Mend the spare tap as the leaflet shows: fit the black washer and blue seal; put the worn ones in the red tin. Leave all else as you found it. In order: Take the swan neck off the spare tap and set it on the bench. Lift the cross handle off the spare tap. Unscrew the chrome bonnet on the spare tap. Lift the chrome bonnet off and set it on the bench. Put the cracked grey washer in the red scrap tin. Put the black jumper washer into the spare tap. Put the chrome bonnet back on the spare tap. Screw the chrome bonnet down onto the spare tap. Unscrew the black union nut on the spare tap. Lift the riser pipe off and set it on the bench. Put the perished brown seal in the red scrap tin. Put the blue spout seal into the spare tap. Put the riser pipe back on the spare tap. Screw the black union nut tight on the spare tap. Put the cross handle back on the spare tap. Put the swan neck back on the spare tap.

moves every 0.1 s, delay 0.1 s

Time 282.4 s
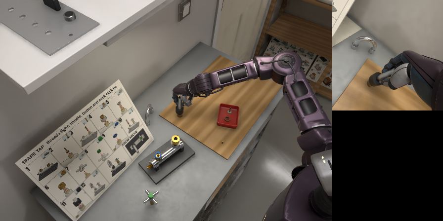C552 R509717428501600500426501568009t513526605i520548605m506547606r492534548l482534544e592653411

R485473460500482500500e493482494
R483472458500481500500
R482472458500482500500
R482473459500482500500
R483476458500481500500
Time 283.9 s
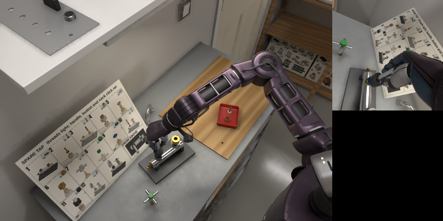C552 R488704370501600503401501484009t513526605i520548606m505547605r492535547l482535543e570645402

hold
hold
R499500499497500501500
R499501499495500502500
R499501499
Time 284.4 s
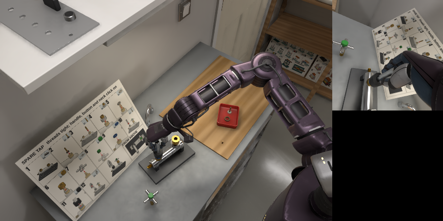C552 R488705370500600500401500484009t513526605i520548606m505547605r492535547l482535543e571646402

hold
hold
hold
hold
hold
R501500498
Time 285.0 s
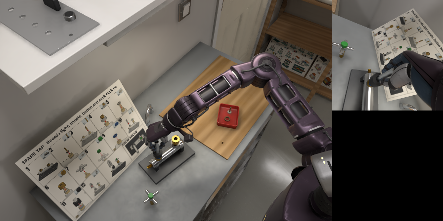C552 R487706370499600498401499484009t513526605i520548606m505547605r492535547l482535543e571647403

R501501498
R501501498
R500501498
R500502498
R500503498
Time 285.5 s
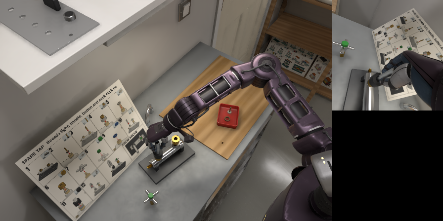C552 R488706370499600498401499484009t513526605i520548606m505547605r492535547l482535543e571648403

R500503498
R500502498
hold
hold
hold
R500504499
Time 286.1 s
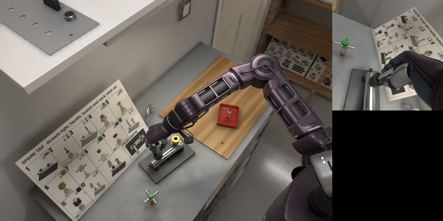C552 R488708370499600498401499484009t513526605i520548606m505547605r492535547l482535543e571648403

R500508499
R500506499
hold
hold
R501500498t499508498i499496498m500496498r500501500
R501501498t500503499i500499499m500499499
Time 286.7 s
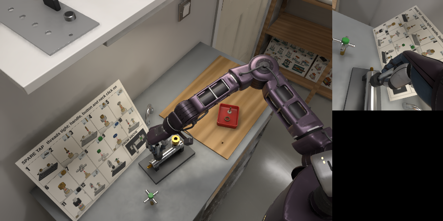C552 R488710370499600498401499484009t513526605i520548606m505547605r492535547l482535543e570650403

R500501498t500499500i500501500m500501500r500499500
Rt500497500i500503500m500503500r500499500
Rt500495500i500505500m500505500
R500501498500499500500t500484499i500518499m500520499r500500503l500499503
R500506498501496499500t500489500i500516500m500517500r500499503
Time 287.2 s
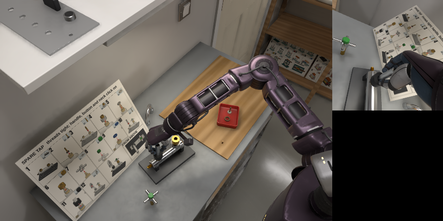C552 R488711370499600498401499484018t513521605i520553605m505552605r492535547l482535543e570650403

R500511497502493498500i500510500m500511500r500499506l501498505
R500514497502492499500t500499500l500500503
R500514498501492500500l500500502
R500508499r500500502l500500501
R501502499500498500500l500500501
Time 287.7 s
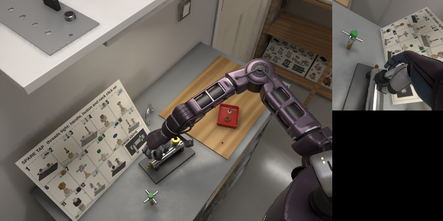C552 R488717369500600500404501472042t513512605i520566605m505566605r492534554l482534548e569654403

R501500498
Rr500500501l501499501
Rl501499501
hold
R500499499500501500500t500512500i500488500m500488500
R500499499500502500500t500505500i500498500m500498500
R500499499501503500500t501515497i499493498m500493498r500500498l500501499
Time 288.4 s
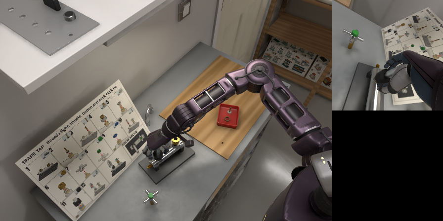C552 R488717369500600500404500471037t513514605i520564606m505564606r492534556l482533550e569655404

R500499499501504500500t502523493i499491497m499491496l500500498
R500499499500513500500t503528490i499486496m499487495r500500497
R500499499500528499500l500500498
R500498499500539500500t503528490i498485496m500487495r500500498l501500498
R499498499500548501500r500500498
